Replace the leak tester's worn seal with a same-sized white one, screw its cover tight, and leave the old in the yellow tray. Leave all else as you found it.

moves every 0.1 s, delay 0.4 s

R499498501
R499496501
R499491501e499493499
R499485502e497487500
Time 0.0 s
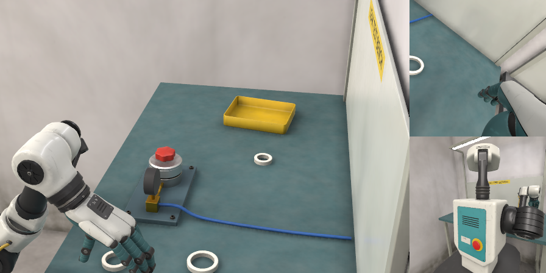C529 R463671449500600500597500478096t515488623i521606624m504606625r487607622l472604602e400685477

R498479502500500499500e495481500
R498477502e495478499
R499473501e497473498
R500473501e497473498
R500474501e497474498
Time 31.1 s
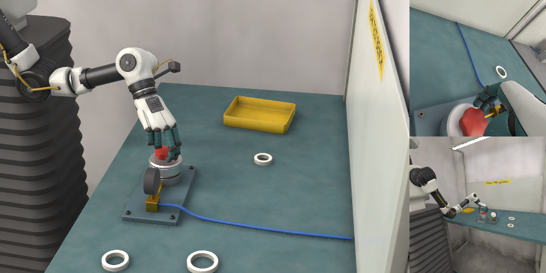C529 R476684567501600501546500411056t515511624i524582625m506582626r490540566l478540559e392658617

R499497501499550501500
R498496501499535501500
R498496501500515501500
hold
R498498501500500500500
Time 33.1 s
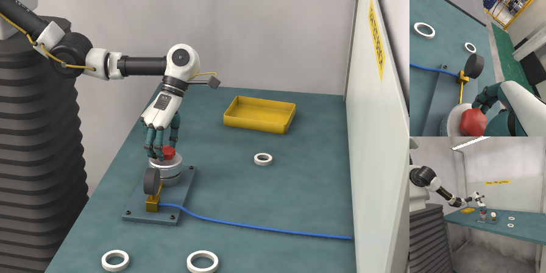C529 R476684567500600500454500411041t515520624i525575625m506575625r490540561l479540555e414640614

R499498502500444499500r499501498l500501498
R499498501500444499500
R500498501500443499500
R500498502500443500500r500502499
R500498502500443500500
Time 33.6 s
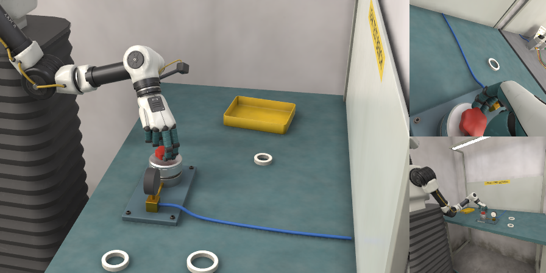C529 R476684567499600501550501413041t515520624i525576625m506576625r491541558l479540552e394657617

R500498502500443500500
R499498502501444500500
R499498502501444500500
R499498502501444500500
R499498502501445500500
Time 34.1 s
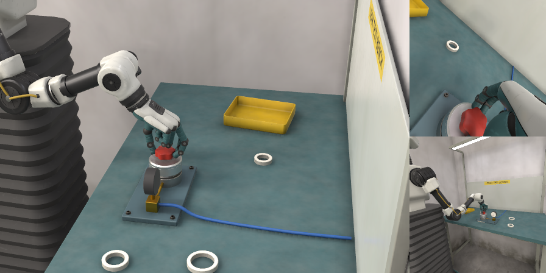C529 R476684567499600499600501496041t515520624i525575625m506576625r490542556l478542551e383660599

R499498502501447500500
R499498502501452499500
R499498502500460499500t505537487i497480495m500481494
R499498502500467500500
R499498502500470500500
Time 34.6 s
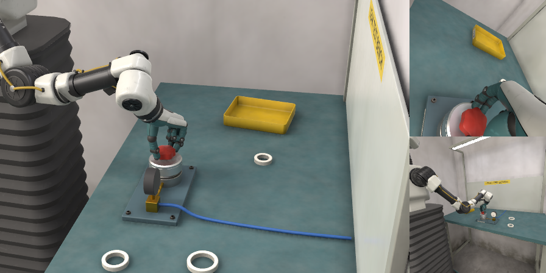C529 R476684566499600500558501582041t515520624i525575625m506576625r490543556l478542551e394647582

R499498502500478500500
R498498502499489500500
Rm500483494
hold
Rt503535489i497481496m500484495
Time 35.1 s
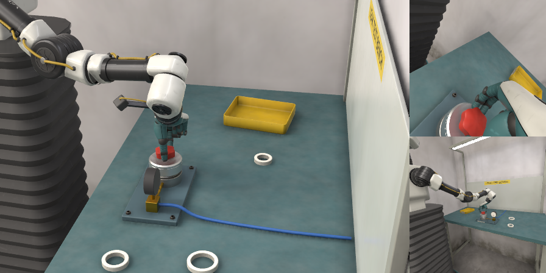C529 R477684567500600501496499600041t516519624i524575625m506575625r490543556l478542551e414629583

R498498502500501500500t501518496i498491498m501492498
R498498502500503500500t500499500i501500500m501500500
R499498501500506500500t500498500i501502500m500502500
R499498501500508500500t501497500i500505500m500504500
R499498501500516500500t501492500i499509500m500508500r500499502l500499501
R499499501500527500500r500499504l501497503
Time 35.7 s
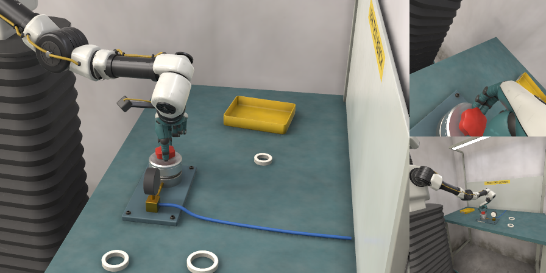C529 R477684567500600500491500600041t516519624i524576625m505575625r490543556l478542551e416625584

R498499501500534500500t499496500i500501500m500502500r500497505l501498505
R498498501500541500500t499500500i500498500r500499506l500499503
R498498501500548500500t499502500l500500502
R498499502500553500500r500501503l500500502
R499499503500555500500r500500502
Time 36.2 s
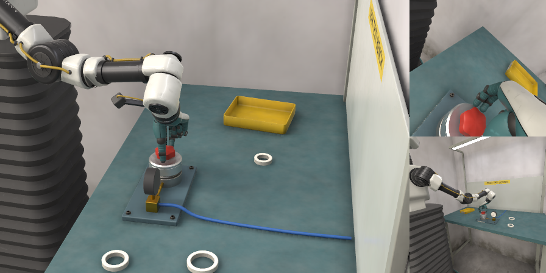C529 R477684567500600500515500599058t516511624i524584625m506583625r490542558l478540552e409634583

R500498503500555499500r500500502
R500498502500555499500l500500502
R500499502500555500500r500500501
R500499502499555500500
R500499502499556501500l501500501
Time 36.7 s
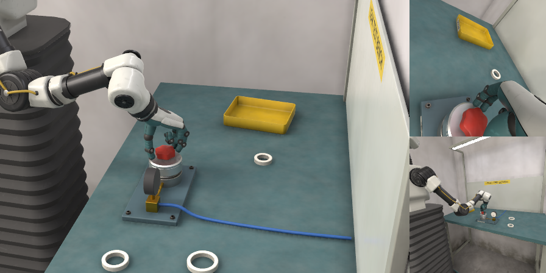C529 R476684567499600500585501553056t515511624i524582625m506582625r490541564l478539557e387652584

R501499502499556501500
R501499501499555501500
R501499501499555501500
R500499501499555501500
R501498502499555502500
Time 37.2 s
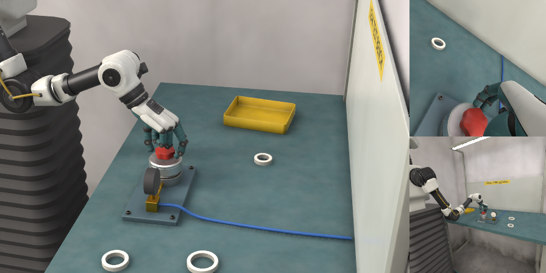C529 R476684567500600501591500459056t515511624i524582625m506582625r490540566l478539559e384661606

R500498502500555502500
R501498502500556501500
R500498501499554501500
R499497501500552501500
R498496501500541501500
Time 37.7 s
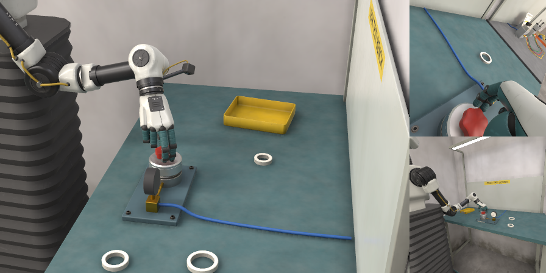C529 R476684567501600501517501401056t515511624i524582625m506582625r490540566l479539559e398654618

R498496501500523501500
hold
hold
hold
hold
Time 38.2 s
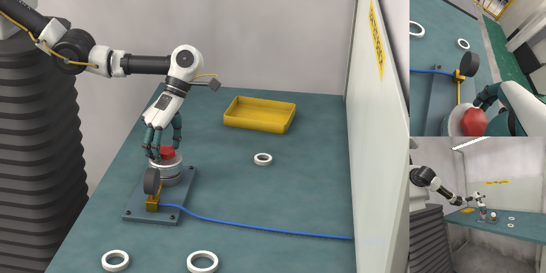C529 R477684567501600500432501426056t515511624i524582625m506582625r490540566l479539559e418636612

hold
R501499500
hold
hold
hold
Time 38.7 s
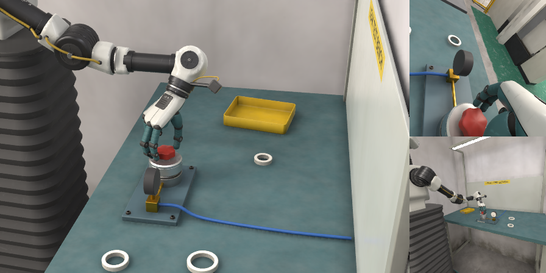C529 R476684567500600500428500431056t515511624i524582625m506582625r490540566l479539559e419634612

Rt500511500i500489500m501489500
Rt500512500i500488500m501488500
Rt500503500i500496500m500496500
Rt501508498i499498499m500497498r500500499l500500499
Rt502524494i498491498m499491496r500500497l500500498
Rt503537488i498483496m499483494l500500497
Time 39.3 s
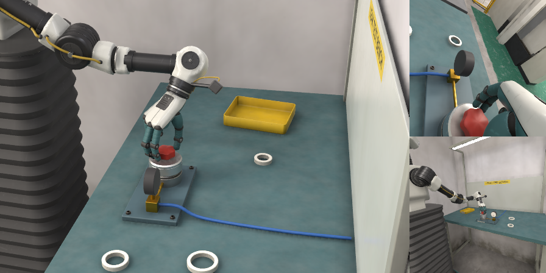C529 R477684567500600500428500430046t515516625i524577625m506577626r490540566l479539559e419633611

R499498501500492500500t503536488i498482496m499482494r500500497
R499498502500473500500t503537487i498479495m500479493r500500497l501501497
R499498502500457499500r500500497
R498498502500449499500t503537487r500500497l501501498
R499498501499445500500r500500497l500500498
R499498501499443500500
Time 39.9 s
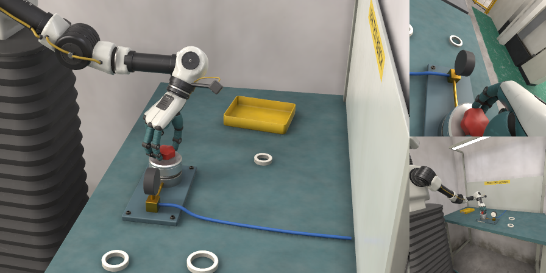C529 R477684567500600500431500428041t515520624i524576625m506576625r490540563l479539557e419634612

R499498501499443500500m499480494r500501497l500500498
R499498501500444499500
R499498500500444499500
R499498500500443499500r499501499l500501499
R499497500499444500500
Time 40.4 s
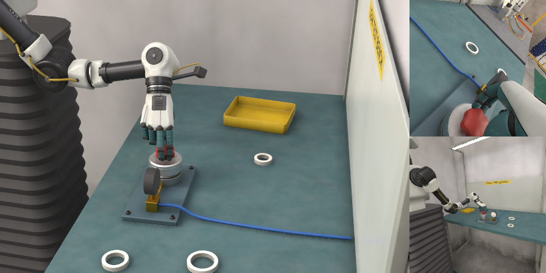C529 R477684567500600501512501401041t515519624i524574625m506576625r490540559l479540553e400653618

R500497500500444500500
R500497500500443500500t501537488i498481496m500481494r500502499l500501500
R500497499501443499500
R500497499501443500500
R500497499501444500500t501535489i498483496m500483495
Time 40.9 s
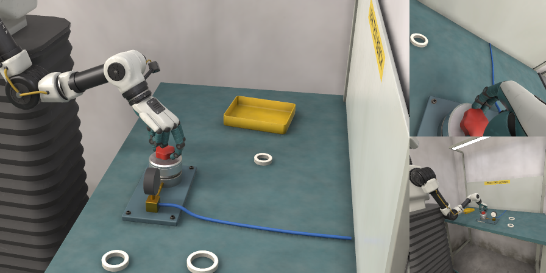C529 R476684567500600500590500457040t516519624i524574625m506575625r490542556l479541551e385660607

R501497499501444500500t500534490i497484496
R501497499501446500500t500532490m499484495
R501497500501448500500t500531491i498485497
R501497500501456500500m499485495
R502497500500465500500t500534489i498483496m500483495
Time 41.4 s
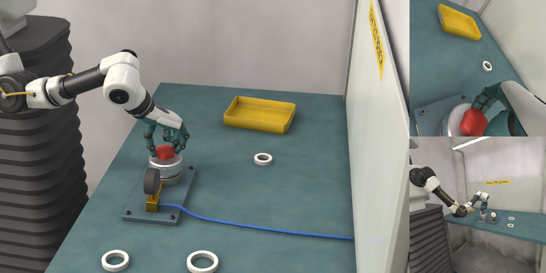C529 R476684567500600499584501554041t516519624i525574625m506575625r490543556l478542551e388652585

R501497500500470500500t499535489i497482496
R501497501500473500500m500482494
R501497501500482501500t499536488i497481495m499481494
hold
hold
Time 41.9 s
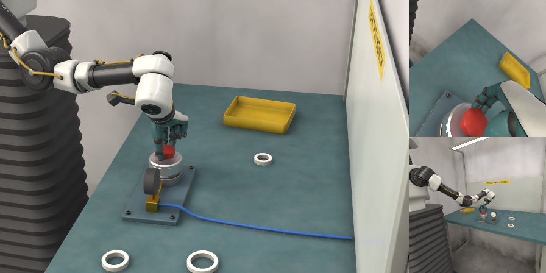C529 R476684567501600500518500598041t517519624i525575626m506575625r490543556l478542551e408635582

hold
R499498501500500500500
hold
R500498501
hold
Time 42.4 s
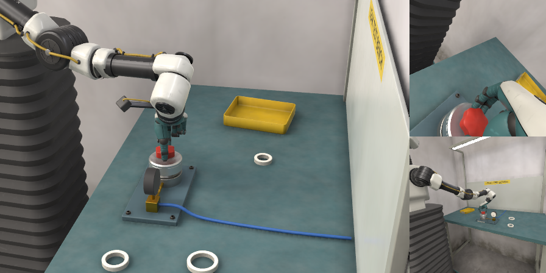C529 R476684566500600500491500600041t517519624i524575625m506576625r490543556l478542551e417624584

R499498501500500500500t499535488i498481495
hold
hold
R500498501
Rt499526493i499487497m500486496
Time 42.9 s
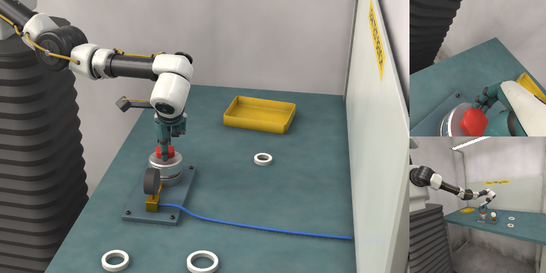C529 R476684566500600500491500600041t516519624i524575625m506576625r490543556l478542551e417624584

R501497502500502501500t500508499i500496499m500496499
R501497502500504501500t500499500i500501500m500501500
R501497502500507500500t500497500i499503500m500503500
R500497501500512500500t500494500i499505500m500505500
R499498501500522501500t499492500i499508500m500508500r500499502l500500503
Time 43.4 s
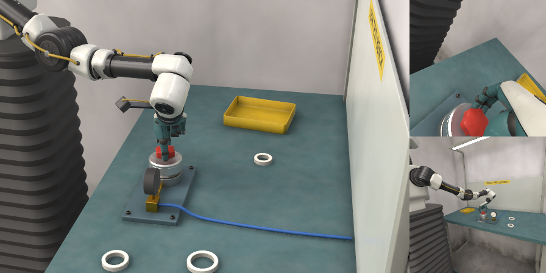C529 R476684566501600500491500600041t515519624i525575625m506576626r490543556l478542551e417625584

R498498501500531501500i499507500m500503500r500498506l501498505
R497498502500537500500t500498500i499502500r500498504l500499503
R497498502500545500500t500501500i500498500r500498506l501498505
R498498503500551500500r500499505
R499498502500554500500r500499505
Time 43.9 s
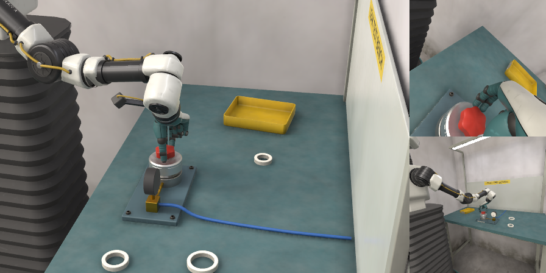C529 R477684566500600500515500599056t515512624i524583625m506583626r490543557l478542553e411632583

R500498502500555499500r500500502l500500502
R500499503500555499500r500500501
R500499502500555500500
R500498502500555500500
R500498502499555500500
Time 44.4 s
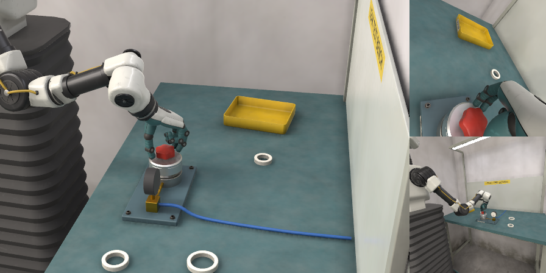C529 R476684566499600500585501553056t515511624i524582625m506583626r490540565l479539559e389651583

R500499502499555501500
R501499501499556501500
R501499501499556501500
R500499502499555501500
R501498502499555501500
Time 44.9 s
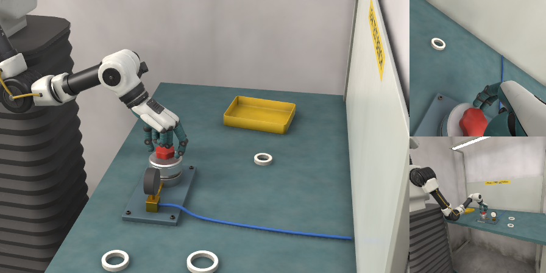C529 R476683567501600501591500459056t515511624i524582625m506582626r490540566l479539560e384660603

R501498502500555502500
R500498501500555502500
R500498501500555501500
R500497501499554501500
R499497501500549501500
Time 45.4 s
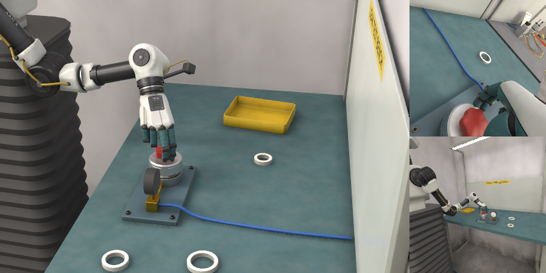C529 R476684567501600501516500401056t515511624i524582625m506582626r490540566l479539560e396655618

R498496501500532501500
R498496501500514501500
hold
hold
Rt500505500i500495500m500495500
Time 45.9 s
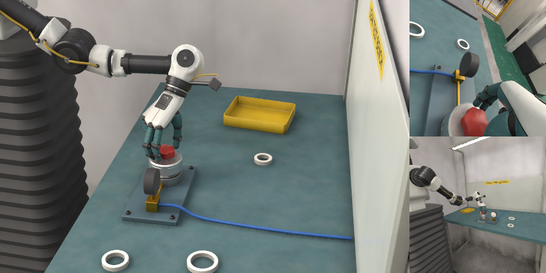C529 R477684567501600500432500427056t515511624i524582625m506582626r490540566l479539560e417637613

Rt500512500i500488500m500488500
Rt500504500i500495500m500495500
Rt501509499i499496500m500496499r500500499l500500499
Rt502523495i499490498m500491496r500500497l500500497
Rt504537489i498483496m500483494l501500497
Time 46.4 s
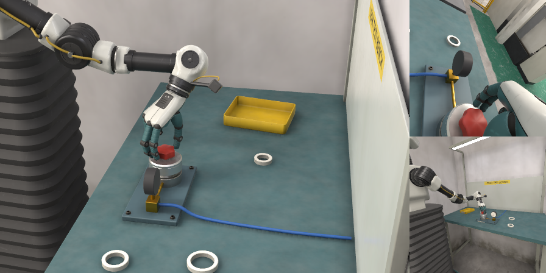C529 R477683567500600500427500431051t515514624i524580625m506580626r490540566l479539560e420633611

R499498501500497500500t504538487i498481495m500482494r500500497
R499498501500482499500t504539486i498479494m499480493r500500497l501501498
R499499501500464499500i498479495l501500498
R499499501500452499500r500500497l500500498
R499499502499446500500r500500497l500500498
R499499501499444500500
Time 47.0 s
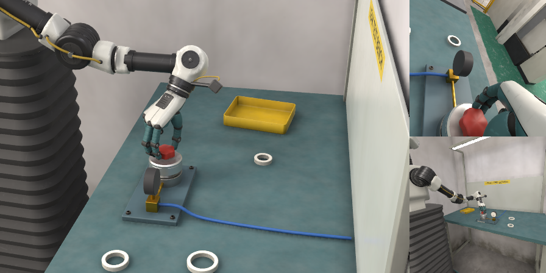C529 R477684567500600500429500430041t515519624i524576625m506575625r490540563l479539557e419633612

R499499501499443500500m500481494r500501498l500501498
R499499501500443499500
R499499501500443499500t503537487r500501498l500501498
R500499501500443499500
R500499501499442500500
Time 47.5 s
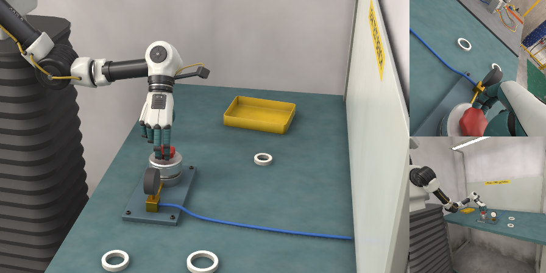C529 R476683567500600501501501400041t515520624i524576625m505575625r490540559l479540554e402652618

R500498501500443500500i498480495m501482494r499501499l500501499
R500499501500444499500
R500499501501443499500t502536488r499502500
R500498501501443500500
R500498501501443500500
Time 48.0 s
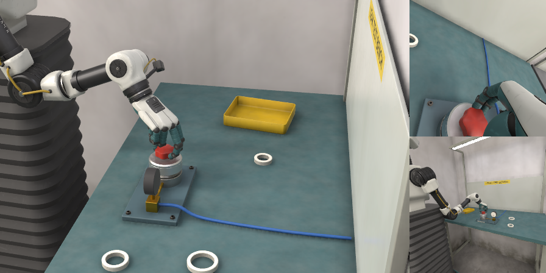C529 R476683567499600500586500448041t515519624i524576625m505575625r491541557l478541551e386660608

R500498501501443500500
R500498501501445500500
R500498501501446500500
R500498501501451500500
R500498501501460500500
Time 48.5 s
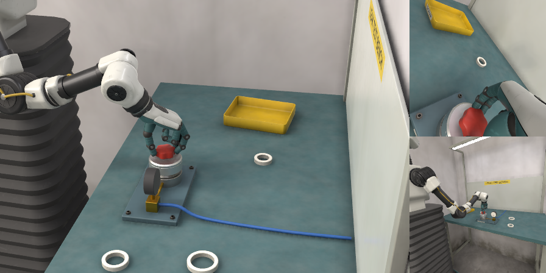C529 R476683567500600499585501553041t515519624i524575625m507575625r490543556l478542551e389651583

R499498501501467500500
R499498501500470500500
R499498502500478501500
R499498502500489501500
R499498501500497500500
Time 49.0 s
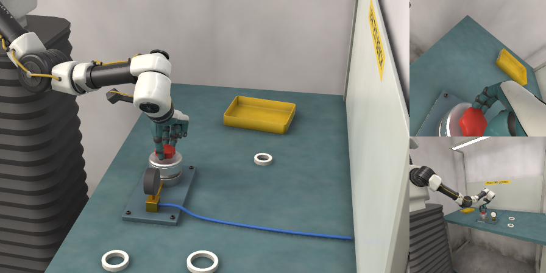C529 R477683566500600500522500597041t515519624i524576625m507575625r490543556l478542551e407636582

hold
hold
hold
hold
hold
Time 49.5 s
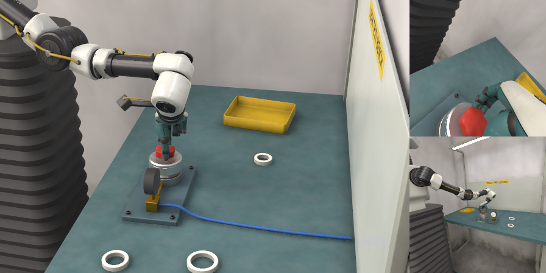C529 R477683567500600500491500600041t515519624i524576625m507575625r490543556l478542551e417625584

hold
R499498502500501500500t501521495i499489498m499490497
R499498502500503500500t500502500i500499500m500499500
R499498502500506500500t500498500i500502500m500502500
R499499501500511500500t500496500i500504500m500504500
R499499501500521500500t500491500i499508500m500508500r500499502l500499501
R498499501500530500500r500498503l500498504
